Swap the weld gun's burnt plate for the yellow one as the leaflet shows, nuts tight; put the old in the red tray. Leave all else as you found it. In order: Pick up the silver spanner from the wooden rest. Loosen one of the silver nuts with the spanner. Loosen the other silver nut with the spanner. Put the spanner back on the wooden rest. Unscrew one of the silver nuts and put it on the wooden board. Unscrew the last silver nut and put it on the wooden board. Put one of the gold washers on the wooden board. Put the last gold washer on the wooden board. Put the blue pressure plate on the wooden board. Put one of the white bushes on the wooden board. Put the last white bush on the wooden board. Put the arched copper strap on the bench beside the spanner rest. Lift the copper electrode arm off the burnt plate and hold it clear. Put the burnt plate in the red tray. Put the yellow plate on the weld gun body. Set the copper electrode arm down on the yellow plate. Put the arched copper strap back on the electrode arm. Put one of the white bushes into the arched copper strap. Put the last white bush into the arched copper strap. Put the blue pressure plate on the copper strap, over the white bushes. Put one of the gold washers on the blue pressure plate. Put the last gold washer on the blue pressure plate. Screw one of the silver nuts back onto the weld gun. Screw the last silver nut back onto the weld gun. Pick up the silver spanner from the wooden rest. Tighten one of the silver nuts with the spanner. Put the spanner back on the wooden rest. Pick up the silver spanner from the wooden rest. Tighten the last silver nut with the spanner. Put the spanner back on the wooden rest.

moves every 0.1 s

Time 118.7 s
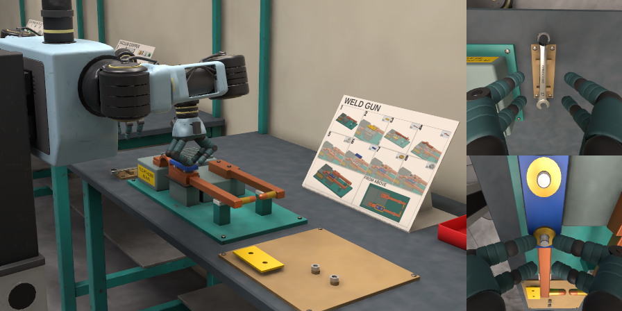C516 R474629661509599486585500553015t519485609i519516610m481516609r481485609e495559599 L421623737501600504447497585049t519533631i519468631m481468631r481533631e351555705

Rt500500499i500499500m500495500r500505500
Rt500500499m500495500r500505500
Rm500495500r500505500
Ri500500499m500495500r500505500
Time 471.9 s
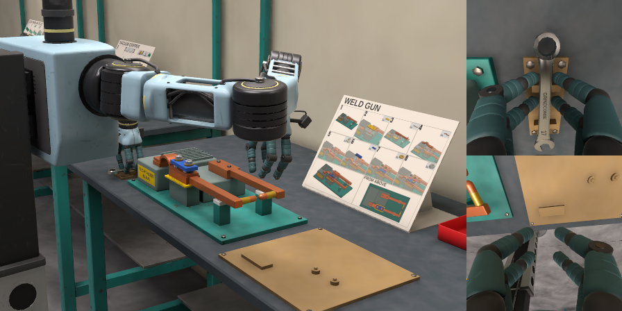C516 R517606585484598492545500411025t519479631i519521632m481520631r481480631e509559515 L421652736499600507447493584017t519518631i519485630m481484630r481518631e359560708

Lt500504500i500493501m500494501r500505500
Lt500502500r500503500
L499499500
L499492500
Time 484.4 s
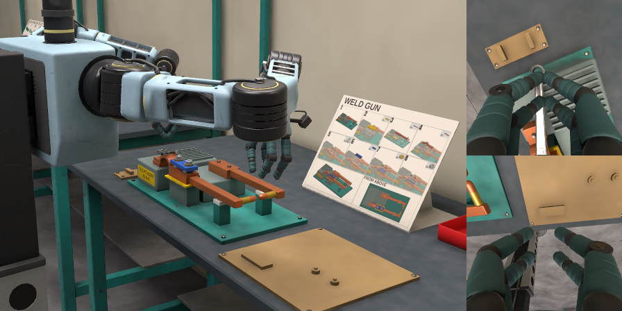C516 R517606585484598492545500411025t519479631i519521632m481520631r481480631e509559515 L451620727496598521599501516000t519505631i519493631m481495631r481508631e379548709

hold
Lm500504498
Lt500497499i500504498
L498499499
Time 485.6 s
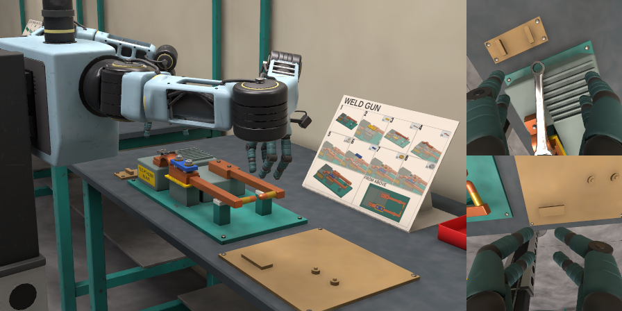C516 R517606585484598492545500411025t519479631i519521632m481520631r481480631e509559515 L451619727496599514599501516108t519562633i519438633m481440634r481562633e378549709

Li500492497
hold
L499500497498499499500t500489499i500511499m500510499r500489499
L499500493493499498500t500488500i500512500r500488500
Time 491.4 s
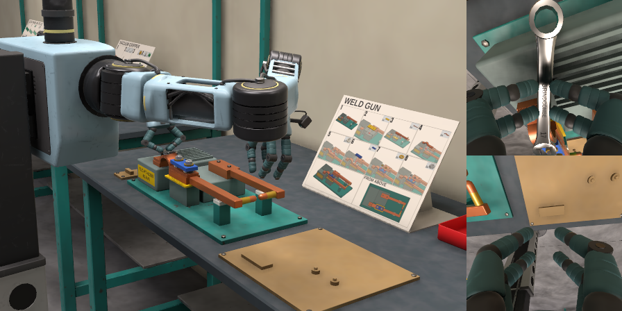C516 R517606585484598492545500411025t519479631i519521632m481520631r481480631e509559515 L451635712513597479597493524009t519512609i519487609m481487609r481513609e372558710

Lt500499500i500505500m500499500r500495500
Lt500501500i500505500r500501500
Lt500499499i500502498m500503498r500499499
Lt500497498i500504497m500506497r500496497
Li500503497
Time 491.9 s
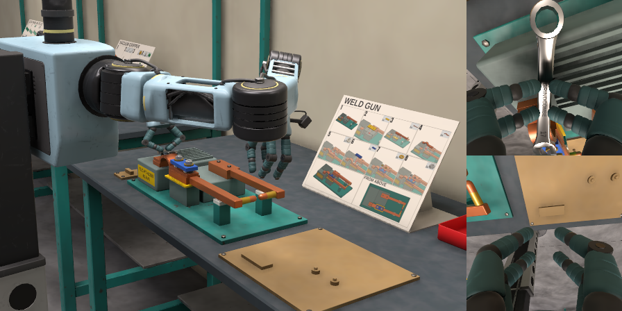C516 R517606585484598492545500411025t519479631i519521632m481520631r481480631e509559515 L451634712513597479597493524007t519512609i519489609m481488608r481512609e372558710

Lm500504498
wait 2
Lt500495497i500506496m500506496r500494496
L499500499t500494496i500509494m500509494r500491494
L499497499t500493496
L499493499
L499488499i500509493
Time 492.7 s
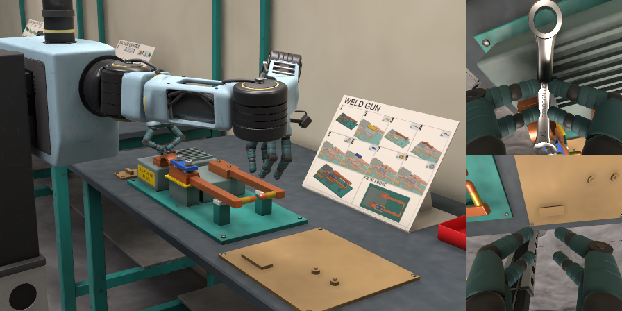C516 R517607585484598492545500411025t519479631i519521632m481520631r481480631e509559515 L451633712512597479597493524007t519511609i519488610m481488609r481511609e372558710

L499483499
L499482499
L499482499
L499488499
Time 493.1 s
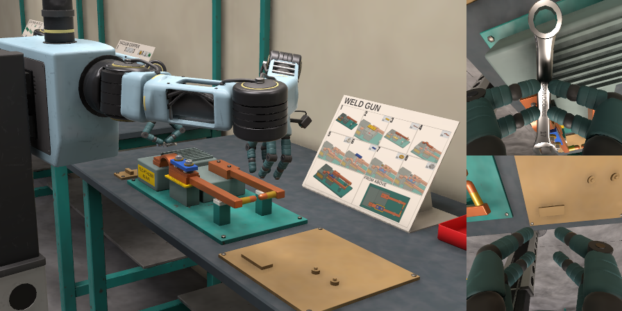C516 R517606585484598492545500411025t519479631i519521632m481520631r481480631e509559515 L451628712513597479597492524007t519511609i519488610m481488609r481511609e371556710

hold
hold
hold
L500491500
L498483501500499500500t500494495m500510493e500493500
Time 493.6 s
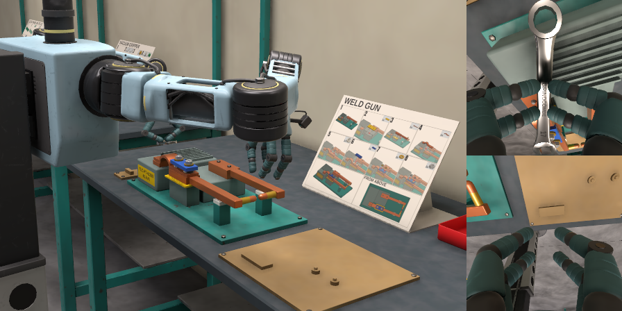C516 R517606585484598492545500411025t519479631i519521632m481520631r481480631e509559515 L451627712512597479597493524007t519511609i519488610m481488609r481511609e371556710

L491477511501493500500e492492499
L483477521501485501500e482492497
L477482528503470503500e477494496
L475488530504456505500
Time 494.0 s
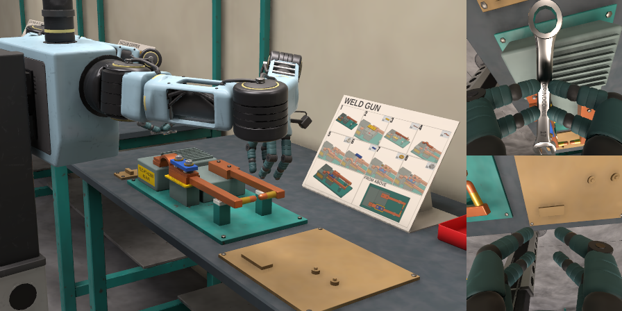C516 R517607585484598492545500411025t519479631i519521632m481520631r481480631e509559515 L447620718515597483592493538007t519511609i519488609m481488609r481511609e366553709

L477493529504446506500
L479497526504442507500
L480499525503440508500
L480500525501440509500
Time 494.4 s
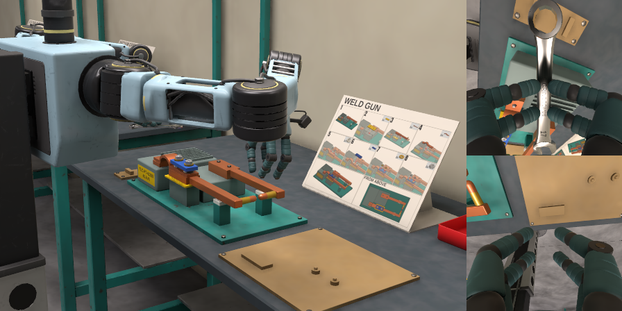C516 R517606585484598492545500411025t519479631i519521632m481520631r481480631e509559515 L440618728514599496552496586007t519511609i519488609m481488609r481511609e360553708

L480502526500440508500
L481506526498441508500e508498502
L481515526497441508500e510498502
L482526524496444507500
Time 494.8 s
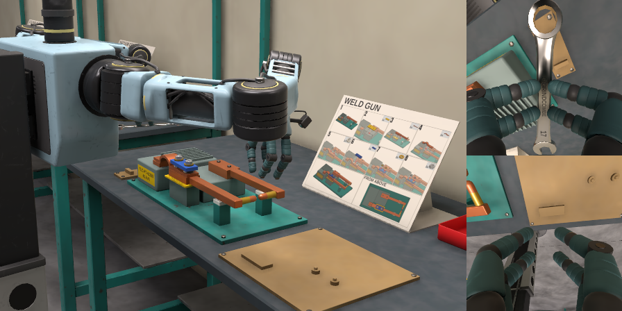C516 R517606585484598492545500411025t519479631i519521632m481520631r481480631e509559515 L434621737505600501486500599007t519511609i519488609m481488609r481511609e361553708

L485544519497457505500
L490558512498472503500
L494561505
L497556501t500494496m500510492
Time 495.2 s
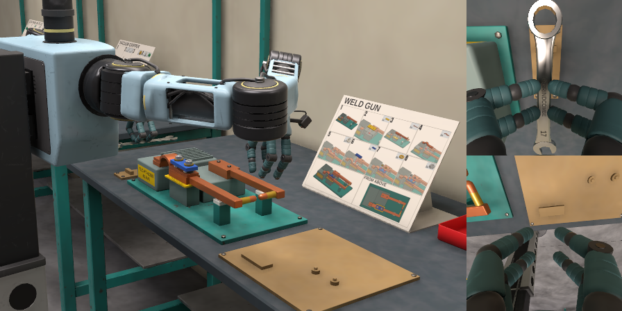C516 R517606585484598492545500411025t519479631i519521632m481520631r481480631e509559515 L430637742500600498448502585007t519511609i519488609m481488609r481511609e366557709

L498544499501499500500
L499533498
L500519499
hold
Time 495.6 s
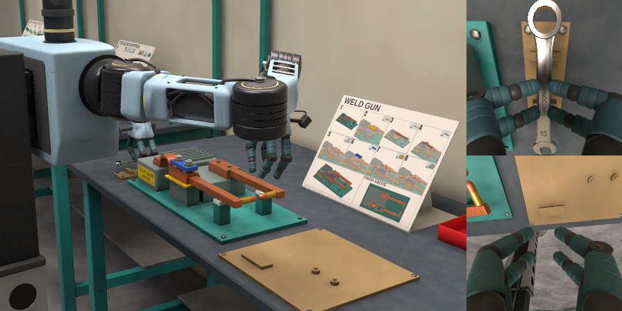C516 R517606585484598492545500411025t519479631i519521632m481520631r481480631e509559515 L430650742499600498447501585007t519511609i519488609m481488609r481511609e370561709

hold
hold
L499499498
hold
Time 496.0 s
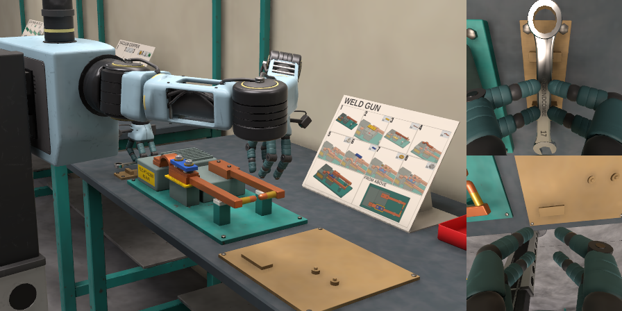C516 R517606585484598492545500411025t519479631i519521632m481520631r481480631e509559515 L430651742499600499447501585007t519511609i519488609m481488609r481511609e370561709

hold
L499503499500500499500
L499508499500500498500m500511491r500491495
L500510499
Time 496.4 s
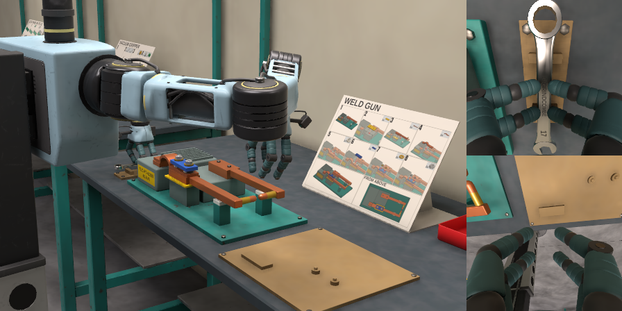C516 R517606585484598492545500411025t519479631i519521632m481520631r481480631e509559515 L430653742500600498447502585007t519511609i519489609m481488609r481512609e370562709

L500509499t500495497i500507495m500508493r500493496
Lt500498499i500502499m500503498r500498498
L499502499t500501499i500499500m500499500r500501499
Lt500503499i500496500m500496500r500503499
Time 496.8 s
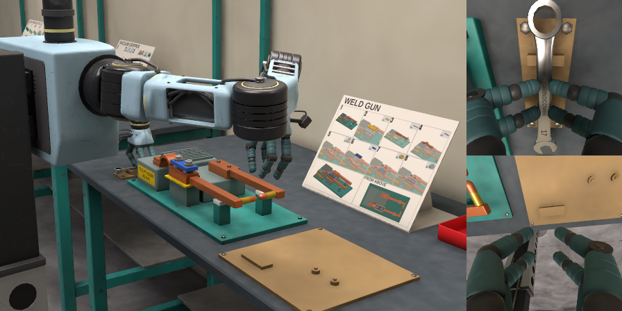C516 R517606585484598492545500411025t519479631i519521632m481520631r481480631e509559515 L430655742501600498447502585007t519512609i519488609m481488609r481512609e371563709

Lt500506499i500494500m500494500r500505499
Lt500510500i500490500m500490500r500510500
Lt500508501
Lm500495500
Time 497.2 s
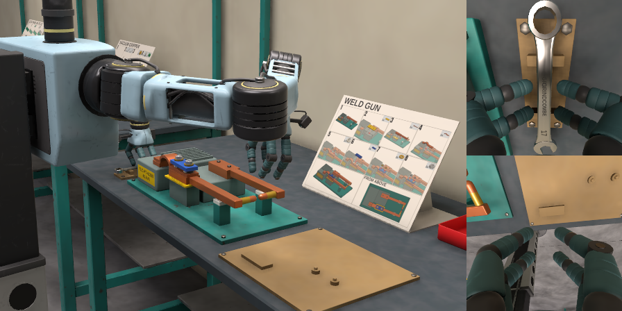C516 R517606585484598492545500411025t519479631i519521632m481520631r481480631e509559515 L430655742501600499447502585026t519521609i519479609m481479609r481521609e371563709

Lr500502500
hold
L500498499
L500492499
L500483499t500504502i500496502m500496502r500504502
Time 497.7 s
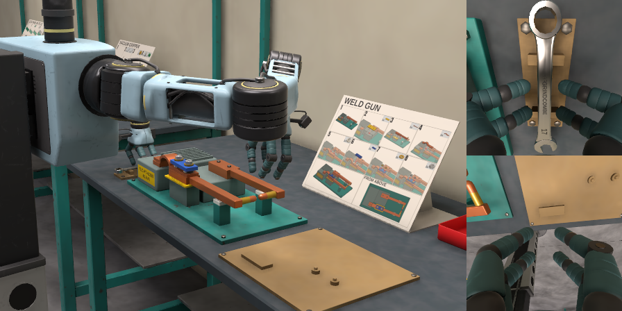C516 R517606585484598492545500411025t519479631i519521632m481520631r481480631e509559515 L430654742501600499447502585028t519522609i519478609m481478609r481522609e370562709

L499470499t500508505i500492505m500492505r500508505
L499458499m500492505r500508505e488484500
L499449499e487482498
L499445499e488482498
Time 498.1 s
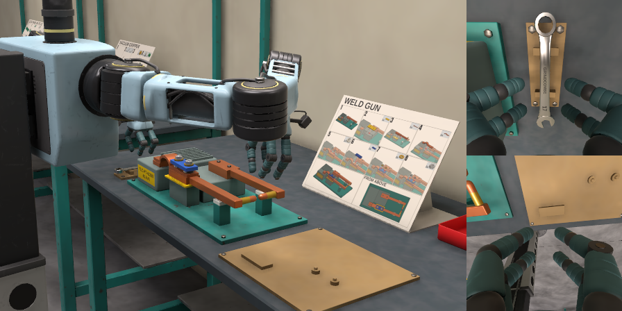C516 R517606585484598492545500411025t519479631i519521632m481520631r481480631e509559515 L430640742502600499447502585043t519530614i519471614m481470614r481530614e366558709

L500450499
L500458499
L500473499
hold
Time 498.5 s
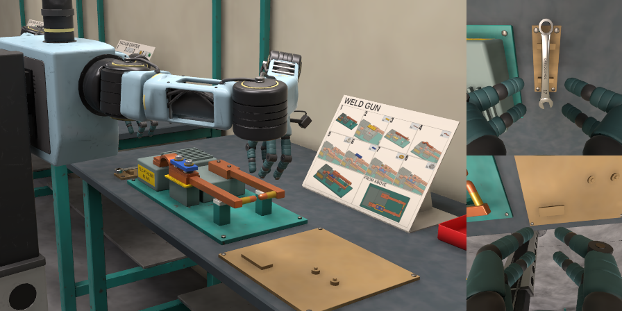C516 R517606585484598492545500411025t519479631i519521632m481520631r481480631e509559515 L430627742501600499447502585044t519530614i519470614m481470614r481530614e363554708

L499495499
hold
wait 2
Lt500505505i500495505m500495505r500505505
Lt500516514i500483514m500484514r500516514
